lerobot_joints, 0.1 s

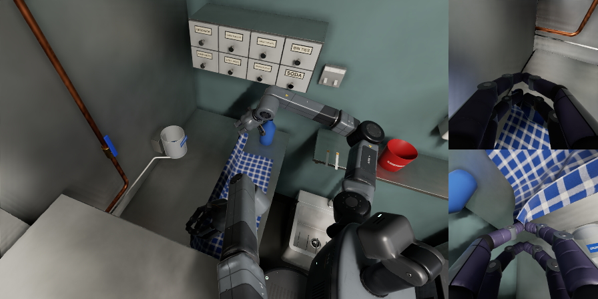R joints 68 101 -55 104 -101 76 125, 574 -588 236, 46 -26 -85, 50 87 0, 0, tips 22 -7 177, 22 12 177, -22 6 178, -22 -6 178. L joints 140 6 -118 105 -92 84 24, 570 -25 239, 69 37 -62, 43 -90 -5, 0, tips 23 5 177, 22 -8 178, -22 -10 177, -22 9 177. Torso joints 643. Camera 364 235 1078, 22 -60 -77, -93 -36 1
{"right_j1.pos": 68.3, "right_j2.pos": 101.0, "right_j3.pos": -54.6, "right_j4.pos": 103.7, "right_j5.pos": -100.8, "right_j6.pos": 76.0, "right_j7.pos": 125.0, "right_grip.pos": 0, "right_thumb_x.pos": 22.3, "right_thumb_y.pos": -7.4, "right_thumb_z.pos": 176.5, "right_index_x.pos": 22.1, "right_index_y.pos": 11.5, "right_index_z.pos": 176.9, "right_middle_x.pos": -22.1, "right_middle_y.pos": 6.3, "right_middle_z.pos": 177.6, "right_ring_x.pos": -22.1, "right_ring_y.pos": -6.3, "right_ring_z.pos": 177.7, "left_j1.pos": 139.7, "left_j2.pos": 5.9, "left_j3.pos": -118.4, "left_j4.pos": 105.2, "left_j5.pos": -92.2, "left_j6.pos": 83.6, "left_j7.pos": 23.7, "left_grip.pos": 0, "left_thumb_x.pos": 22.5, "left_thumb_y.pos": 4.5, "left_thumb_z.pos": 177.0, "left_index_x.pos": 22.1, "left_index_y.pos": -7.8, "left_index_z.pos": 178.0, "left_middle_x.pos": -22.1, "left_middle_y.pos": -10.0, "left_middle_z.pos": 176.6, "left_ring_x.pos": -22.1, "left_ring_y.pos": 9.2, "left_ring_z.pos": 176.5, "t1.pos": 643.2}

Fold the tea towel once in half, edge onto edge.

{"right_j1.pos": 67.8, "right_j2.pos": 100.1, "right_j3.pos": -54.8, "right_j4.pos": 103.1, "right_j5.pos": -101.4, "right_j6.pos": 75.4, "right_j7.pos": 125.3, "right_grip.pos": 0, "right_thumb_x.pos": 22.3, "right_thumb_y.pos": 15.6, "right_thumb_z.pos": 163.5, "right_index_x.pos": 22.1, "right_index_y.pos": -23.5, "right_index_z.pos": 156.9, "right_middle_x.pos": -22.1, "right_middle_y.pos": -28.7, "right_middle_z.pos": 155.6, "right_ring_x.pos": -22.1, "right_ring_y.pos": 29.7, "right_ring_z.pos": 155.7, "left_j1.pos": 139.1, "left_j2.pos": 5.3, "left_j3.pos": -119.1, "left_j4.pos": 104.8, "left_j5.pos": -93.4, "left_j6.pos": 82.9, "left_j7.pos": 24.5, "left_grip.pos": 0, "left_thumb_x.pos": 22.5, "left_thumb_y.pos": -21.8, "left_thumb_z.pos": 162.0, "left_index_x.pos": 22.1, "left_index_y.pos": 31.4, "left_index_z.pos": 153.9, "left_middle_x.pos": -22.1, "left_middle_y.pos": 25.4, "left_middle_z.pos": 156.3, "left_ring_x.pos": -22.1, "left_ring_y.pos": -26.7, "left_ring_z.pos": 155.4, "t1.pos": 643.4}
